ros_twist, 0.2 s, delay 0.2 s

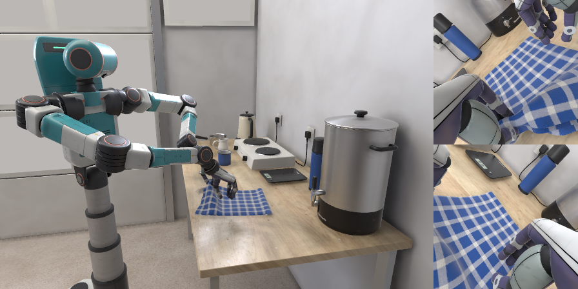R 508 261 960, -1 -1 -100, 55 84 -1, 20, tips 15 30 122, 21 65 123, 4 65 123, -12 66 120, -28 68 108. L 370 355 947, 2 2 -100, -86 -51 -3, 3, tips 15 -34 123, 21 -52 120, 4 -52 123, -13 -49 121, -27 -58 108. Camera 1087 -608 1478, -56 78 -28, 82 57 -2

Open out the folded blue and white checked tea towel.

right_twist: {linear: {x: -0.011, y: 0.067, z: -0.085}, angular: {x: -0.01, y: -0.01, z: 0.06}}
right_gripper: {position: 0.020}
right_thumb: {thumb_x: 0.000, thumb_y: 0.000, thumb_z: 0.000}
right_index: {index_x: 0.000, index_y: 0.000, index_z: 0.000}
right_middle: {middle_x: 0.000, middle_y: 0.000, middle_z: 0.000}
right_ring: {ring_x: 0.000, ring_y: 0.000, ring_z: 0.000}
right_little: {little_x: 0.000, little_y: 0.000, little_z: 0.000}
left_twist: {linear: {x: 0.000, y: 0.000, z: 0.000}, angular: {x: 0.00, y: 0.00, z: 0.00}}
left_gripper: {position: 0.001}
left_thumb: {thumb_x: 0.000, thumb_y: 0.000, thumb_z: 0.000}
left_index: {index_x: 0.000, index_y: 0.000, index_z: 0.000}
left_middle: {middle_x: 0.000, middle_y: 0.000, middle_z: 0.000}
left_ring: {ring_x: 0.000, ring_y: 0.000, ring_z: 0.000}
left_little: {little_x: 0.000, little_y: 0.000, little_z: 0.000}
